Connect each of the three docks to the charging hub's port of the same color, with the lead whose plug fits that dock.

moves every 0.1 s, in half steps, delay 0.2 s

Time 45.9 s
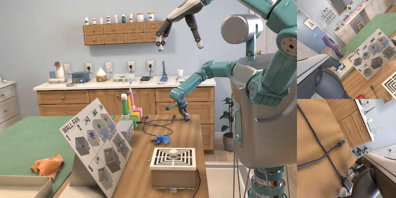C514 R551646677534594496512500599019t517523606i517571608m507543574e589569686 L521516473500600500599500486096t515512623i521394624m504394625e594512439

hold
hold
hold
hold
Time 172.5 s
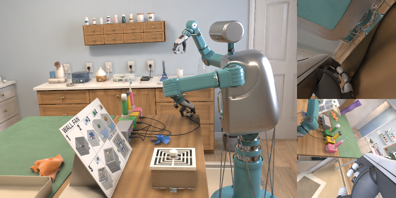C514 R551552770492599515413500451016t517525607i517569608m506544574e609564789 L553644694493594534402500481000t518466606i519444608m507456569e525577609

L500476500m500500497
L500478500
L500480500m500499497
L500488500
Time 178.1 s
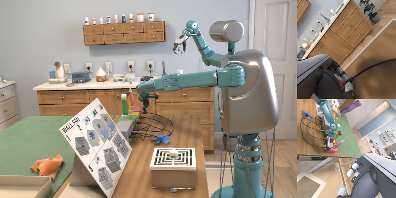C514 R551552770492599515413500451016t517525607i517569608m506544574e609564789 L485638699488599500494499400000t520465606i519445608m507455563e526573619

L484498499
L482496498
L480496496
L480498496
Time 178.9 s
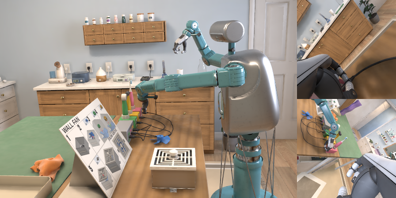C514 R551552770492599515413500451016t517525607i517569608m506544574e609564789 L484638700488599500493499400000t522465606i519446608m507455563e527574620

L473498494
hold
hold
L473498494500498502500
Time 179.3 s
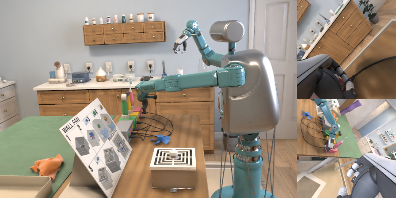C514 R552552770492599515413500451016t517525607i517569608m506544574e609564789 L484638700488599500492499400000t523465606i519446608m507455562e527575621

L473498494500502502500
L471498494500504500500
L471498492500502500500
hold
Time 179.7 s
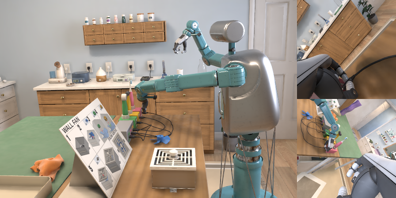C514 R552552770492599515413500451016t517525607i517569608m506544574e609564789 L484638700487599500489499401000t524465606i519446608m507455562e527576622

L471496494
hold
L472496496
hold
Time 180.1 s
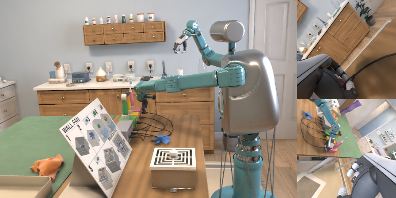C514 R552552769491599515413500451016t517525607i517569608m506544574e609564789 L484638700488599501487499401000t524464606i519446608m506455562e528576623

L471496492
L471496490
hold
L471498492
hold
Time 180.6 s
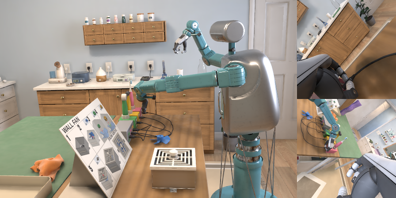C514 R552552770491599515413500451016t517525607i517569608m506544574e609564789 L483638700488599501487499401000t524464605i519446608m506455562e527576623

L473498494
hold
L473496492
L473496492500496500500
hold
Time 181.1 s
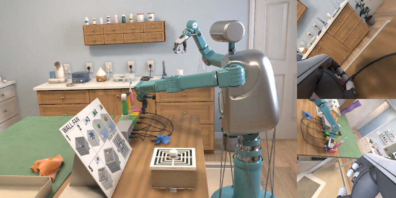C514 R552552769491599515413500451016t517525607i517569608m506544574e609564789 L483638700487599501486499401000t524464605i519446608m506455562e527576623

hold
L471498494502496500500
L471498492502498500500
L471498492500500500500
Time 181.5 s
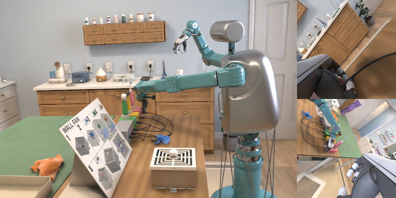C514 R552552770491599515413500451016t517525607i517569608m506544574e609564789 L483638700487599501485499401000t524464605i519446608m506455562e528576623

L471498492500500500500
L471496492500498500500
hold
L473496494
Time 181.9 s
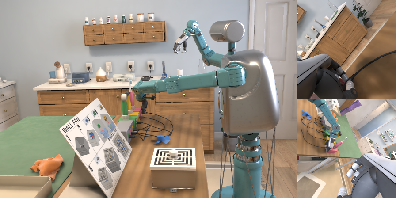C514 R552552770491599515413500451016t517525607i517569608m506544574e609564789 L483638700487599502481499402000t524464606i519446608m506455562e528577625

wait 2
L473496492
L473496490
L473498490
hold
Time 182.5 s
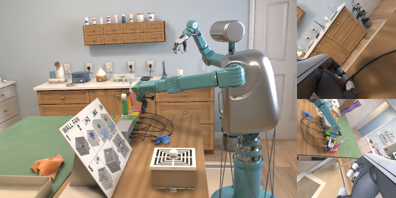C514 R552552769491599515413500451016t517525607i517569608m506544574e609564789 L483638700487599502481499402000t524464606i519446608m506455562e528577625

L475498493
hold
hold
L475496493
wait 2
L479496494
L483496494
L489496494
